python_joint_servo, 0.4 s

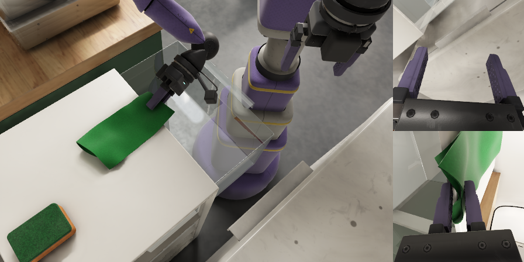R joints 4 65 -77 118 -43 -95 41, 223 -313 888, 73 -58 -37, 29 -23 93, 14. L joints 96 6 -72 102 97 -107 98, 273 -51 1135, 0 0 -100, 0 100 0, 68. Torso joints 445. Camera 559 -212 1464, -44 0 -90, -9 100 5
right.servo_j([0.069, 1.130, -1.339, 2.064, -0.746, -1.665, 0.710])
right.gripper.move(0.014)
left.servo_j([1.672, 0.106, -1.265, 1.786, 1.692, -1.863, 1.707])
left.gripper.move(0.068)
torso.move(0.445)

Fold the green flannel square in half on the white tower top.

right.servo_j([0.065, 1.126, -1.341, 2.069, -0.751, -1.673, 0.707])
right.gripper.move(0.007)
left.servo_j([1.672, 0.106, -1.265, 1.785, 1.692, -1.863, 1.707])
